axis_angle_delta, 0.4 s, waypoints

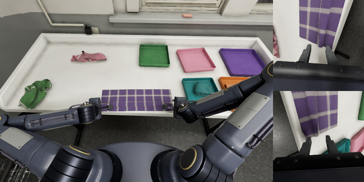R 407 -228 55, 60 -1 -80, 80 -5 60, 39. L 401 219 56, 60 2 -80, -80 -7 -60, 39. Base. Head 0 56. Camera 43 0 747, 56 0 -83, 0 -100 0

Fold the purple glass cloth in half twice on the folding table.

right position: 1.8 2.0 2.1; rotation: 0.30 0.31 -0.90 20.8; gripper: 5.3
left position: 1.7 -1.9 2.1; rotation: -0.32 0.31 0.90 20.4; gripper: 5.3
base: 0.0 0.0 0.0
head: -0.1 0.0
